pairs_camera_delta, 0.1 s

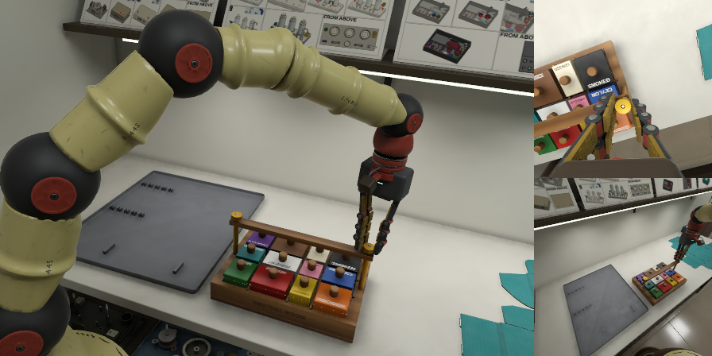R 218 134 891, -8 89 45, 80 33 -51, 23. Base. Camera 1545, 6 -89 -45

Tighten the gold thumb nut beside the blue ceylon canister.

position x=+0 y=+0 z=-1 rotation rx=-1.3 ry=+18.7 rz=+9.5 grip=-23 | base forward=+0 left=+0 turn_left=+0.0
